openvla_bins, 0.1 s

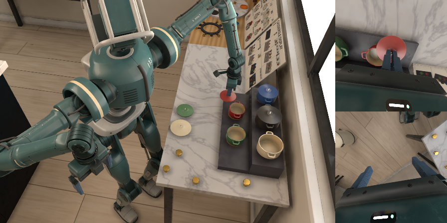R -230 207 930, -1 66 75, 63 -58 52, 110. L 318 -96 1527, -1 66 75, 23 -73 64, 5. Base. Camera 1216, 1 -66 -75

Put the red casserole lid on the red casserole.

128 128 128 128 128 128 255 135 134 123 127 127 127 0 128 128 128
